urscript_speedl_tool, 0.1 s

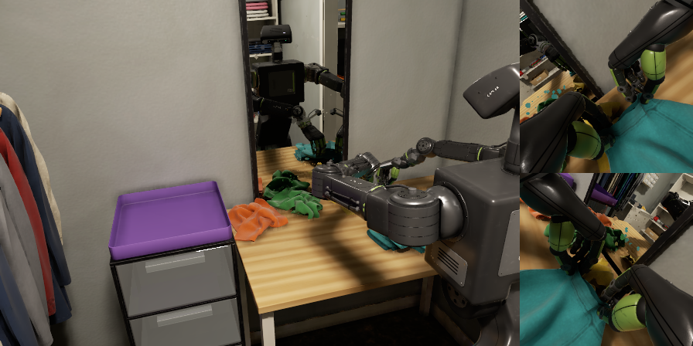R 441 687 1394, -22 98 -1, -78 -17 61, 0, tips 15 40 124, 22 55 126, 4 55 125, -13 49 122, -27 51 109. L 365 686 1357, 14 97 18, 3 17 -98, 0, tips 15 -41 124, 21 -56 125, 4 -55 125, -12 -51 122, -27 -52 109. Base. Camera 1580, -2 40 92, 100 6 0

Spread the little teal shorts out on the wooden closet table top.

speedl(in_tool([0.005, -0.006, -0.011, 0.00, 0.00, 0.00]), a=5) # right
rq_move(255) # right
set_thumb([0.000, 0.000, 0.000]) # right
set_index([0.000, 0.000, 0.000]) # right
set_middle([0.000, 0.000, 0.000]) # right
set_ring([0.000, 0.000, 0.000]) # right
set_little([0.000, 0.000, 0.000]) # right
speedl(in_tool([0.013, 0.001, -0.014, 0.00, 0.00, 0.00]), a=5) # left
rq_move(255) # left
set_thumb([0.000, 0.000, 0.000]) # left
set_index([0.000, 0.000, 0.000]) # left
set_middle([0.000, 0.000, 0.000]) # left
set_ring([0.000, 0.000, 0.000]) # left
set_little([0.000, 0.000, 0.000]) # left
set_base([0.000, 0.000, 0.00])
